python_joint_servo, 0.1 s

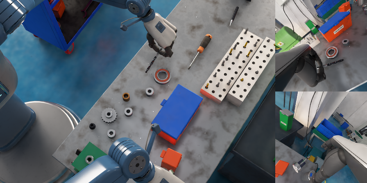R joints 100 9 -98 85 -117 76 -98, 805 141 303, 0 0 -100, 100 0 0, 136, tips 21 -15 175, 30 148 177, 6 149 178, -18 150 173, -40 147 146. L joints -40 41 44 118 61 -63 -10, 421 656 50, 0 0 -100, -100 0 0, 0, tips 24 -54 154, 27 -79 156, 9 -63 91, -14 -60 82, -31 -58 74. Torso joints 381. Camera 822 10 1370, -26 30 -92, 81 59 -3
right.servo_j([1.738, 0.152, -1.718, 1.486, -2.038, 1.331, -1.714])
right.gripper.move(0.136)
right.move_thumb(0.021, -0.015, 0.175)
right.move_index(0.030, 0.148, 0.177)
right.move_middle(0.006, 0.149, 0.178)
right.move_ring(-0.018, 0.150, 0.173)
right.move_little(-0.040, 0.147, 0.146)
left.servo_j([-0.699, 0.717, 0.767, 2.062, 1.065, -1.102, -0.174])
left.gripper.move(0.000)
left.move_thumb(0.024, -0.054, 0.154)
left.move_index(0.027, -0.079, 0.156)
left.move_middle(0.009, -0.063, 0.091)
left.move_ring(-0.014, -0.060, 0.082)
left.move_little(-0.031, -0.058, 0.074)
torso.move(0.381)

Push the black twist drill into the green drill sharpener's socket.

left.servo_j([-0.705, 0.724, 0.790, 2.126, 1.059, -1.146, -0.117])
left.gripper.move(0.001)
left.move_thumb(0.025, -0.057, 0.153)
left.move_index(0.027, -0.076, 0.155)
left.move_middle(0.009, -0.063, 0.092)
left.move_little(-0.030, -0.058, 0.075)
